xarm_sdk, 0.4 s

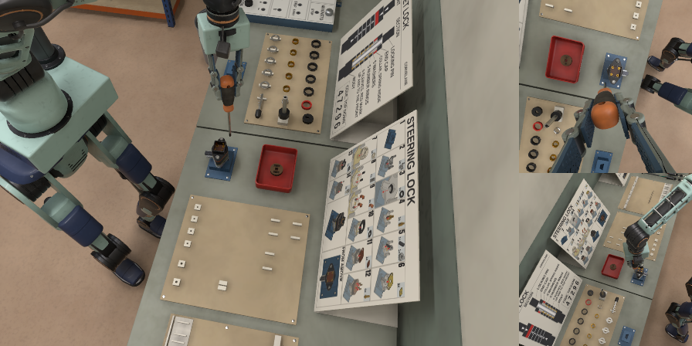R 385 259 1054, 4 -12 -99, -68 -74 6, 31. Base. Camera 762 -244 1768, -24 42 -87, 87 50 0
arm.set_servo_cartesian([385.5, 259.0, 1054.3, 176.4, -6.6, -42.2])
arm.set_gripper_position(190)
base.move(0.0, 0.0, 0.0)

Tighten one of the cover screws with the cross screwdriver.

arm.set_servo_cartesian([382.0, 241.4, 1069.5, 176.5, -0.7, 5.6])
arm.set_gripper_position(133)
base.move(-0.1, -0.1, 0.0)
